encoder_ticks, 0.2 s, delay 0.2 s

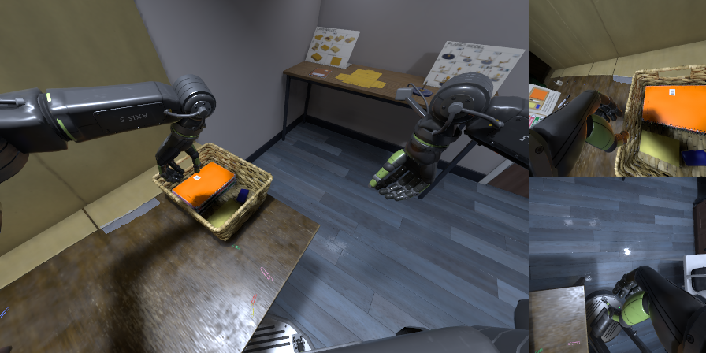R joints 100 79 -84 117 -82 103 -56, 368 -332 1000, -5 59 -81, 7 -81 -59, 24, tips 15 27 124, 21 67 126, 5 67 125, -13 67 122, -28 69 109. L joints 106 23 -103 89 -91 109 -32, 502 145 987, 1 -14 -99, -8 -99 14, 29, tips 16 -25 124, 21 -69 125, 4 -68 125, -13 -70 122, -28 -72 109. Torso joints 381. Base. Head -8 46. Camera 102 -13 1351, 69 -10 -72, -14 -99 0
3182,2947,1088,3381,1111,3219,1410,24,15,27,124,21,67,126,5,67,125,-13,67,122,-28,69,109,3258,2311,881,3063,1015,3284,1681,29,16,-25,124,21,-69,125,4,-68,125,-13,-70,122,-28,-72,109,381,0,0,2048,1957,2571

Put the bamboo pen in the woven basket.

3182,2946,1088,3379,1110,3219,1410,24,15,27,124,21,67,125,5,67,125,-13,67,121,-28,68,109,3484,2504,701,3167,1264,3249,1904,31,15,-24,124,21,-70,125,4,-69,125,-13,-70,122,-28,-72,109,381,0,0,2048,1959,2570
